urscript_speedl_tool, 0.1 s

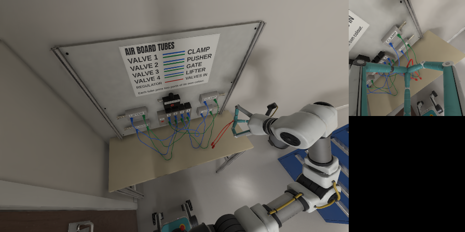R 289 524 360, -18 75 64, 46 64 -62, 0, tips 0 -6 168, 5 4 168, -4 4 168. Base. Head -16 53. Camera 865, 0 80 59, 100 1 0

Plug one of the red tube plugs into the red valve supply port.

speedl(in_tool([-0.207, -0.050, -0.010, -0.07, -0.20, -0.09]), a=5)
rq_move(255)
set_thumb([0.000, 0.000, 0.000])
set_index([0.000, 0.000, 0.000])
set_middle([0.000, 0.000, 0.000])
set_base([0.000, 0.000, 0.00])
set_head([0.00, 0.00])
